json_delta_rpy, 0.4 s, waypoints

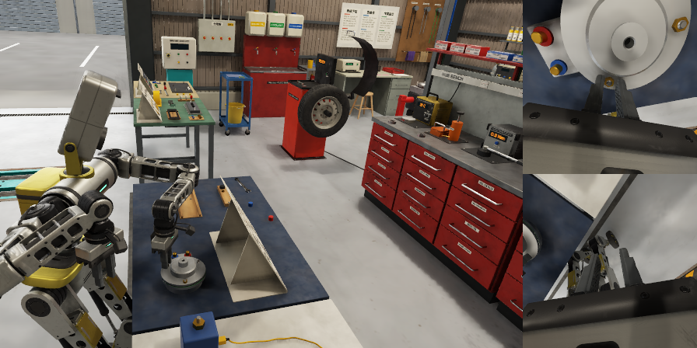R 263 -332 231, 0 0 -100, -35 -94 0, 29. L 335 -52 69, 0 0 -100, -13 -99 0, 18. Base. Camera 657 -1073 886, -2 91 -41, 100 5 6

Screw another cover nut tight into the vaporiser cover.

{"left": {"position": {"x": 0.0, "y": 0.1, "z": 0.0}, "rotation": {"roll": 0.0, "pitch": 0.0, "yaw": 26.2}}}
